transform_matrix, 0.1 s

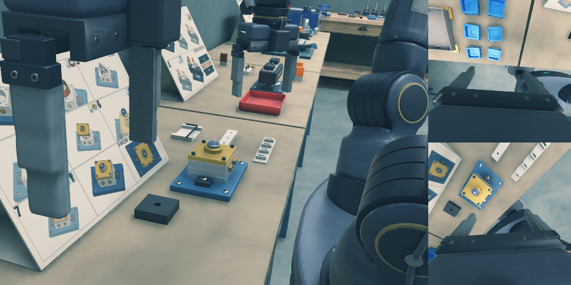R 290 -203 198, -1 1 -100, -69 -73 0, 110. L 302 385 284, 0 0 -100, 0 -100 0, 110. Base. Camera 167 624 402, 23 -90 -36, -96 -27 7
right matrix: 0.726 -0.688 -0.012 0.290 -0.688 -0.726 0.014 -0.203 -0.018 -0.002 -1.000 0.198; gripper: 0.110
left matrix: 1.000 0.000 -0.002 0.302 0.000 -1.000 0.000 0.385 -0.002 0.000 -1.000 0.284; gripper: 0.110
base: 0.000 0.000 0.000

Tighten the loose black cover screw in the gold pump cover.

right matrix: 0.726 -0.688 -0.013 0.291 -0.688 -0.726 0.013 -0.202 -0.018 0.000 -1.000 0.197
left matrix: 1.000 0.000 -0.001 0.302 0.000 -1.000 0.000 0.385 -0.001 0.000 -1.000 0.284
